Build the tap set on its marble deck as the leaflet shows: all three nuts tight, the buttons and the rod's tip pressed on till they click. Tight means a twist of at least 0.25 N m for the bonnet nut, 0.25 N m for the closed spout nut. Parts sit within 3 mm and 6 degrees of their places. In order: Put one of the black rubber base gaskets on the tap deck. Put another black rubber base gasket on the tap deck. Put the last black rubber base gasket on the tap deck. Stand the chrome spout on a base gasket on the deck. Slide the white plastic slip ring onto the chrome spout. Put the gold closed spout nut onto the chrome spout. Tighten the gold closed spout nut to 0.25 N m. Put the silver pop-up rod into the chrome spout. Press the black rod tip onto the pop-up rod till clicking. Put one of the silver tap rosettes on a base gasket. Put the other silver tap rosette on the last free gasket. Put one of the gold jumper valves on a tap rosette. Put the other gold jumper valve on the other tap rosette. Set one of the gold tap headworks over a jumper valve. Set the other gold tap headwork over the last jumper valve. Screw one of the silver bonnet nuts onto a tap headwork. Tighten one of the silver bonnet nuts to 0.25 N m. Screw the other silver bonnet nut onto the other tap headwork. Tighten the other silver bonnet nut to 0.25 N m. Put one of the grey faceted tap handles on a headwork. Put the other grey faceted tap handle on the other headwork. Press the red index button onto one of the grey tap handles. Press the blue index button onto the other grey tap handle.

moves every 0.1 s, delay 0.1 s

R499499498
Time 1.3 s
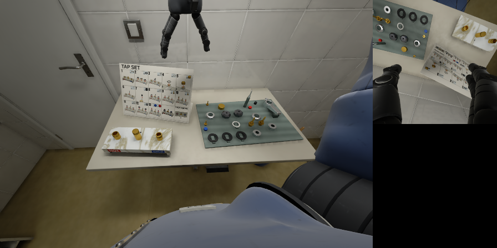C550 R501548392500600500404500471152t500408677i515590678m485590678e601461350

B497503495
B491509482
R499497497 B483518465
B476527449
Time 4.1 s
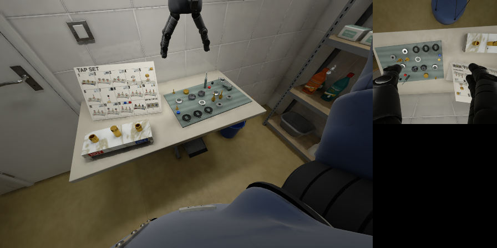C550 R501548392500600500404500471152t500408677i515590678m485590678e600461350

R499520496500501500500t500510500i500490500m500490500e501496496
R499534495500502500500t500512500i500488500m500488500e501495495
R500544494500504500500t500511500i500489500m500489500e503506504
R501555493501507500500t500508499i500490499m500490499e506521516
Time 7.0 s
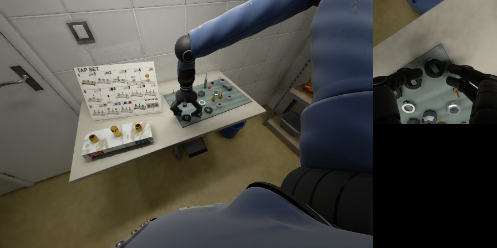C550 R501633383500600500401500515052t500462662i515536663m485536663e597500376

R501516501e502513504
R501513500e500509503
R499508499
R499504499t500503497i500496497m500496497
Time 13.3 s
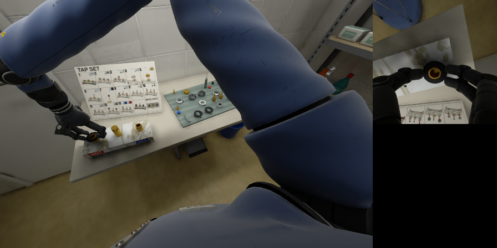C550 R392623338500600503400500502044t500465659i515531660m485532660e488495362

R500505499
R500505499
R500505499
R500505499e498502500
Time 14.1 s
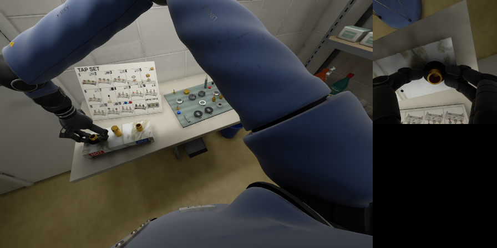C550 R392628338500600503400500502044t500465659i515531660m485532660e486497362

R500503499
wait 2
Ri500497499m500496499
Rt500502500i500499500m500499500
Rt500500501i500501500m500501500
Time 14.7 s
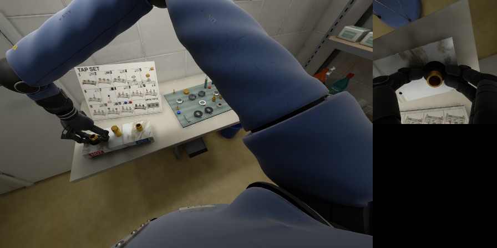C550 R392630338500600503400500502044t500465659i515531660m485532660e486498362

Rt500498503i500502500m500502500
Rt500496505i500504500m500504501
hold
Rt500496504i500502500
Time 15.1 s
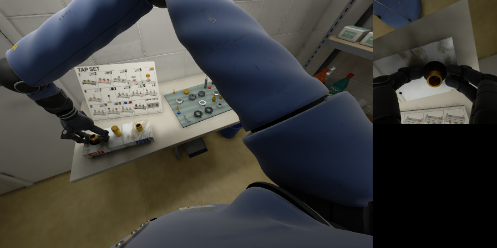C550 R391630338500600503400500502048t500463662i515534660m485534661e486498362

R501501499t500497502
R501501499t500494502
R501494499t500496501
R501484499t500494501
R500476499t500502497i500502504m500501503
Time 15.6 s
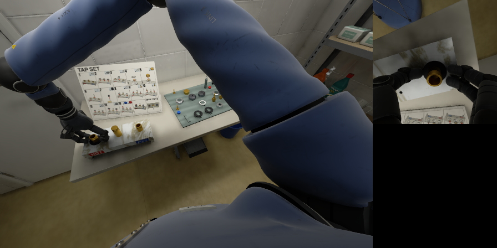C550 R392629338501600503400501502052t500461664i515535660m485536661e486498362

R501474499t500503498
R508472503i500502503m500501502e512482498
R518471508i500500499e522480502
R533475514i500499499m500500499e535482509
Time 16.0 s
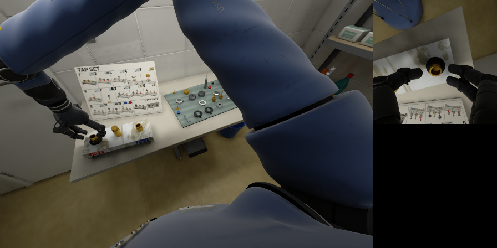C550 R393619338500600503400500502052t500462662i515537664m485537664e490492361

R547483519e547488517
R557490524499501500500e555492520
R559496525499502499500e557496520
R559500525499502499500e556499518
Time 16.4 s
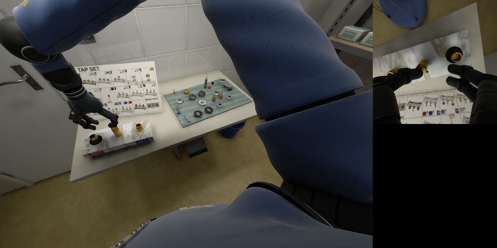C550 R410611346500600503400500502051t500462662i515536663m485537663e509485367

R559503525500502499500e557500517
R559506525500503499500e557503515
R559510525e556507513
R559513525499503499500e556509511
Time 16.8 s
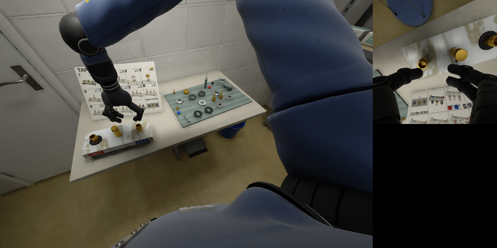C550 R435613356499600502400499506051t500462662i515536663m485537663e533484374

R557513524e556510509
R558514525500503499500e557511507
R559514525500503499500e557512504
R558513524500503499500e557513502
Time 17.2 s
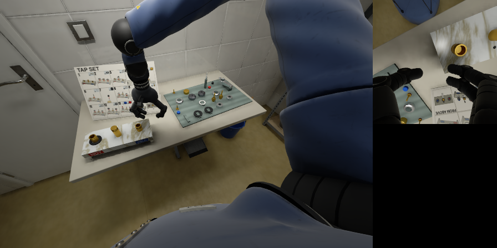C550 R460618367500600501400499509051t500462662i515536663m485537663e557488378

R558513524500503499500e557513499
R558513524e556513496
R558513525500502499500e556513494
R558513525500502499500e555514492
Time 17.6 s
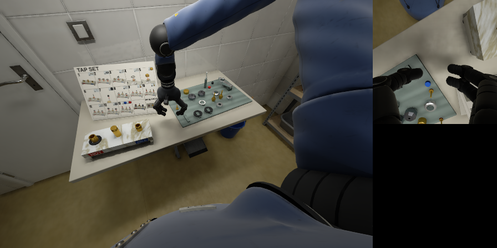C550 R484624377500600500401500513051t500462662i515536663m485537663e581493377

R557513524e553515490
R553512522501501499500e548515489
R546509519e540511488
R535507515e530510491
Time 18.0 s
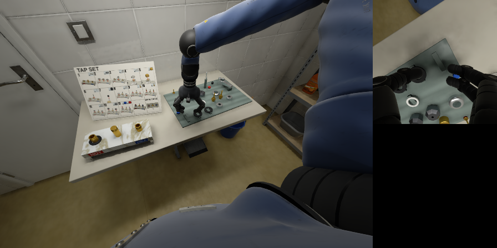C550 R507631388500600500401500515051t500462662i515536663m485537663e604499373

R524504510e524515495
R513502506500501499500
R505500502
R500499499
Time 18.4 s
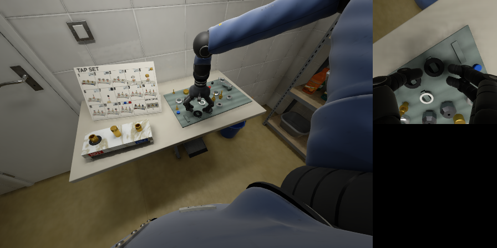C550 R519633393500600500401500515051t500462662i515536663m485537663e614503370

hold
hold
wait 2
R499498498
hold
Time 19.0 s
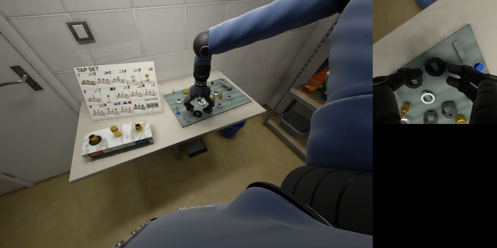C550 R519633393500600500401500516051t500462662i515536663m485537663e614503370

hold
R499499499
hold
R499501499
R499508499
R499514499
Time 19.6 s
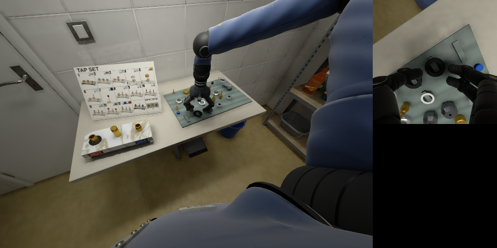C550 R519634393500600500401500516051t500462662i515536663m485537663e614503370

R499514499501499501500
R499511499
R500507498500500500500
R499503498t500504497i500495497m500495497
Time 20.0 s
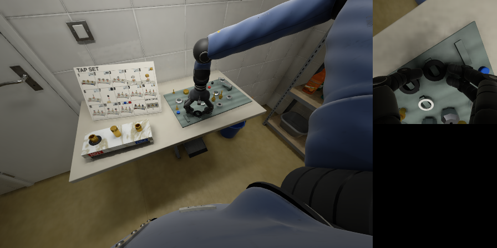C550 R519640393500600500401500515051t500462662i515536663m485537663e613507372

R499500499
hold
Rt500502499i500497499m500497499
Rt500498502i500499500m500499500
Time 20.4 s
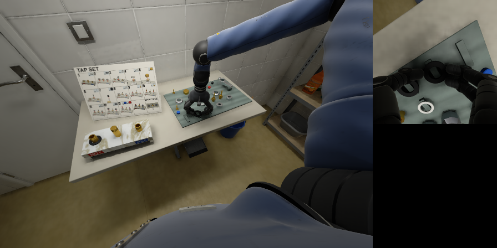C550 R519641393500600500401500515044t500466659i515532660m485533660e613508372

Rt500500501i500497499m500498499
Rt500501501m500497499
R499498499t500502499
R499496499t500503498i500497499m500497499
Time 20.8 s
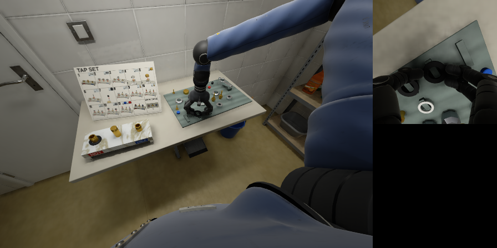C550 R519641393500600500401500515044t500465660i515531660m485532660e613508372

R499492499t500504498m500497499
R495488497i500497499m500496499
R484486491t500505498i500496499e489491502
R470485485500499500500e477487506
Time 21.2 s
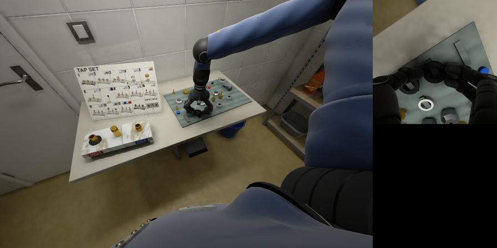C550 R518638392500600500401500515044t500464660i515531660m485532660e613507372

R456483480500497500500
R448482476500495500500
R444482474500493500500e451487512
R442481473500492500500e448485510
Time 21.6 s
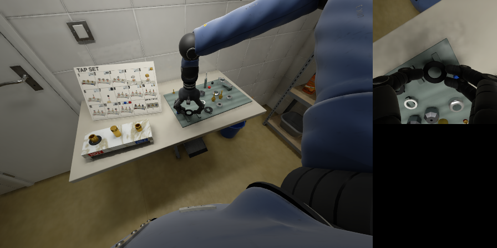C550 R502632385500600500401500512044t500465660i515531660m485532660e599501376

R441481472500491500500e447486508
R441481472499490501500e447487505
R441481472499489501500
R441481473500488501500
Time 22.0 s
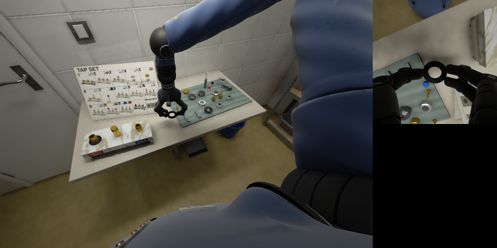C550 R478625374500600500400500499044t500465660i515531660m485532660e575493379

R441483472500488500500e445490499
R441483472500489500500e444489496
R441483472500490501500e446490494
R441485472499490501500e446493492
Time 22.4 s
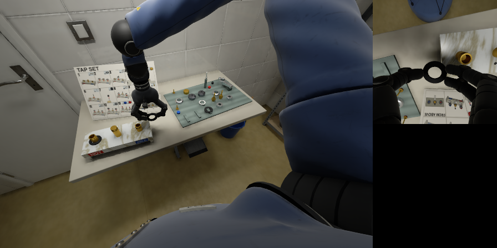C550 R454617364501600501402501482044t500465660i515531660m485532660e551488378

R440487472499491501500e445495490
R442490473500493501500e446499489
R449494476500495501500e452501490
R457498479500497501500
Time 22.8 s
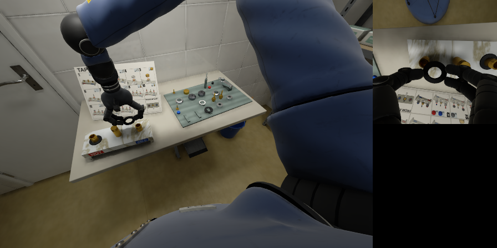C550 R430612353500600500405500470044t500465660i515531660m485532660e528485373

R468500484
R480500489
R490499495
hold
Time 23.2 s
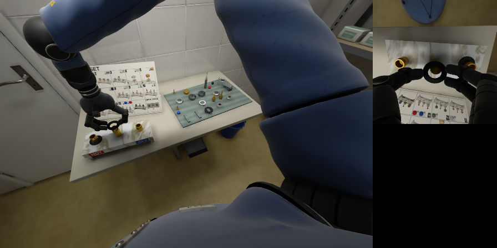C550 R416612346500600500405500467044t500465660i515531660m485532660e514486370

hold
hold
R500501498501499499500
R501503498
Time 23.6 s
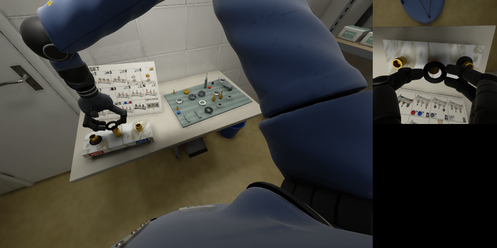C550 R415612346499600500405500467044t500465660i515531660m485532660e514486370

R501505498502500498500
R502505499502500498500
R501505499502500499500
R500505499
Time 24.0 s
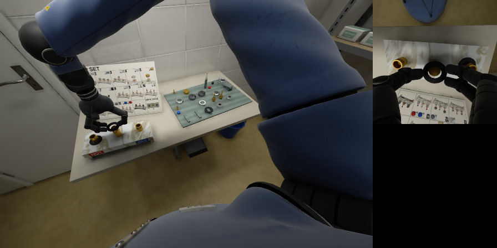C550 R416614346502600502406502467044t500465660i515531660m485532660e511486369

R499505499
R499505499
R500505498
R500505498
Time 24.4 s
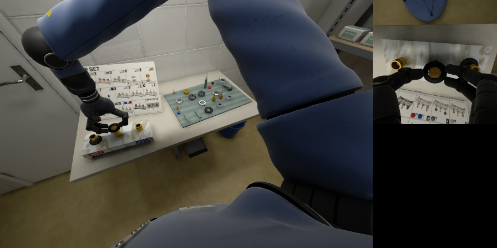C550 R416617346502600503406503467044t500465660i515531660m485532660e510488369

R499505499
R499505499e497503500
R499505499
R499505498
